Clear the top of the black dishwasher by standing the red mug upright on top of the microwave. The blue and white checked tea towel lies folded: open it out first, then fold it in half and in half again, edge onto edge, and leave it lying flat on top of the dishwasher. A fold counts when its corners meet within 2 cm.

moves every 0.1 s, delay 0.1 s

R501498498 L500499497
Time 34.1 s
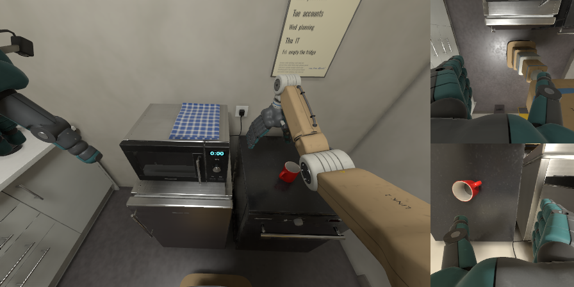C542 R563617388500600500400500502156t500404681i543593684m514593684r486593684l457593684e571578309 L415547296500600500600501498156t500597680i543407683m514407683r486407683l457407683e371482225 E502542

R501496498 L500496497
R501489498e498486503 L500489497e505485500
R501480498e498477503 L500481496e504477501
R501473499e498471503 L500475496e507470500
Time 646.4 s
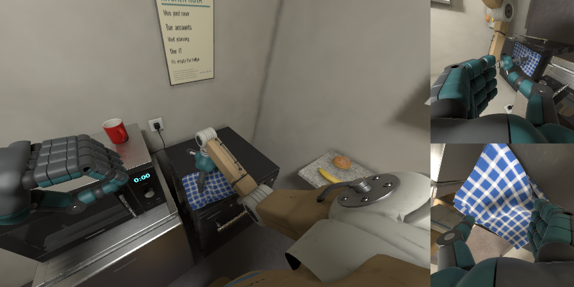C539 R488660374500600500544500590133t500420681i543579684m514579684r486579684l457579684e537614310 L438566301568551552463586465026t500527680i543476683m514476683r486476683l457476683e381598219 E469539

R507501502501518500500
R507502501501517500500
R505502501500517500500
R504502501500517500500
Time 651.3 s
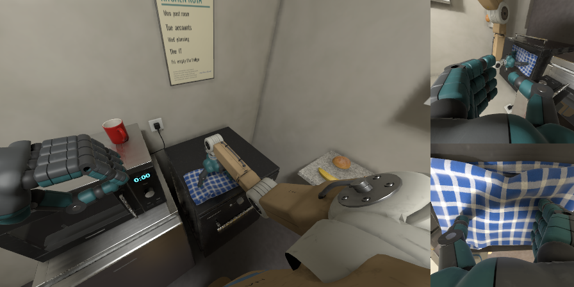C539 R496676386501600500588499547155t500407680i543588684m514588684r486588684l457588684e540611315 L438566301568551553463586465026t500527680i543476683m514476683r486476683l457476683e381598219 E469539

R503501502t500503500
hold
hold
Ri500500499m500500499r500500499
hold
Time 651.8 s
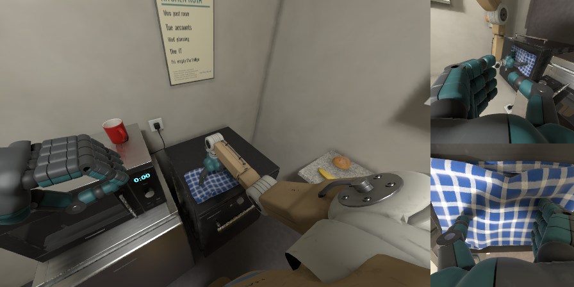C539 R496676388501600500588499548153t500409680i543588683m514588683r486588683l457588683e540610317 L438566301568551553463586465026t500527680i543476683m514476683r486476683l457476683e381598219 E469539

hold
R501496499t500501501
R501489499
R501481499
R501477498500499500500t500504500i500496500m500496500r500496500l500496500
R498482497500492500500t500509500i500490501m500490501r500490501l500490501
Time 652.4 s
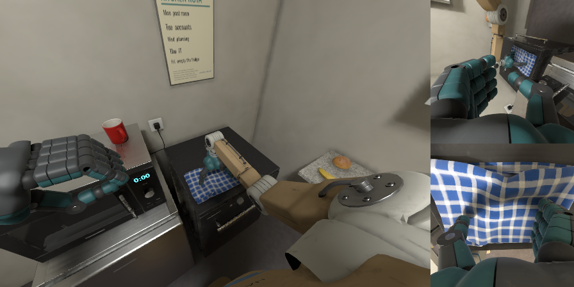C540 R497672387501600500588499548153t500410680i543588683m514588683r486588683l457588683e541610316 L438566301568551552463586465026t500527680i543476683m514476683r486476683l457476683e381598219 E469539

R496489497500485500500t500511499i500487500m500487500r500487500l500487500
R495492497500482500500t500511500i500488500m500488500r500488500l500488500
R495492497501481500500t500502500i500499500m500499500r500499500l500499500
R495492496500481500500t500510502i500496501m500496501r500496501l500496501
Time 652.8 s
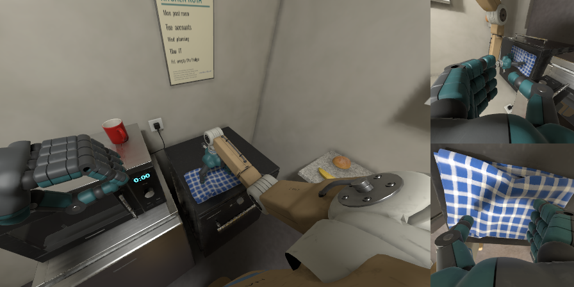C539 R495667387501600501578499563130t500420681i543576684m514576684r486576684l457576684e541610317 L438566301568551552463586465026t500527680i543476683m514476683r486476683l457476683e381598219 E469539

R495493495500482500500t500504500i500497500m500497500r500497500l500497500
R495492496500482500500
R496493496500482500500i500500499m500500499r500500499l500500499
R495492497500481500500t500510501i500496501m500496501r500496501l500496501
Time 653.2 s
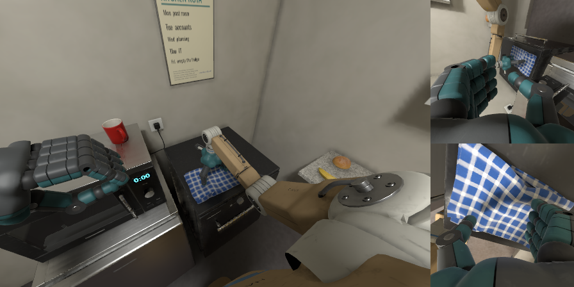C540 R493664385500600502557499582121t500425681i543572684m514572684r486572684l457572684e540610316 L438566301568551552463586465026t500527680i543476683m514476683r486476683l457476683e381598219 E469539

R495492496500481500500t500501500i500499500m500499500r500499500l500499500
R495492496501482500500t500506500i500496500m500496500r500496500l500496500
R496493497501482500500t500497499i500501500m500501500r500501500l500501500
R496493497500482500500i500501500m500501500r500501500l500501500
